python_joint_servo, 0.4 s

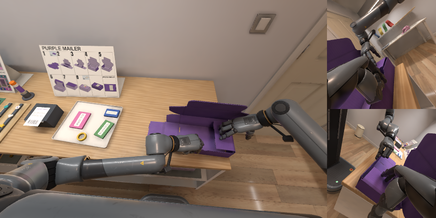R joints -1 59 -10 112 92 -78 -69, 422 -295 917, 0 0 -100, 1 100 0, 96, tips 17 -13 122, 29 106 123, 6 101 126, -18 107 121. L joints 20 36 -75 114 13 -21 17, 355 -127 892, 13 -42 -90, -26 86 -44, 0, tips 23 -44 81, 23 -47 124, 6 -44 75, -13 -40 67. Torso joints 759. Base. Camera 123 6 1504, 59 5 -81, 8 -100 0
right.servo_j([-0.026, 1.026, -0.167, 1.963, 1.597, -1.358, -1.197])
right.gripper.move(0.096)
right.move_thumb(0.017, -0.013, 0.122)
right.move_index(0.029, 0.106, 0.123)
right.move_middle(0.006, 0.101, 0.126)
right.move_ring(-0.018, 0.107, 0.121)
left.servo_j([0.352, 0.636, -1.308, 1.992, 0.224, -0.361, 0.301])
left.gripper.move(0.000)
left.move_thumb(0.023, -0.044, 0.081)
left.move_index(0.023, -0.047, 0.124)
left.move_middle(0.006, -0.044, 0.075)
left.move_ring(-0.013, -0.040, 0.067)
torso.move(0.759)
base.move(0.000, 0.000, 0.000)

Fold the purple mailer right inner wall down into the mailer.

right.servo_j([-0.025, 1.027, -0.170, 1.963, 1.594, -1.358, -1.195])
right.move_middle(0.006, 0.106, 0.125)
left.servo_j([0.352, 0.636, -1.308, 1.991, 0.224, -0.361, 0.301])
left.move_thumb(0.023, -0.044, 0.080)
left.move_index(0.023, -0.046, 0.124)
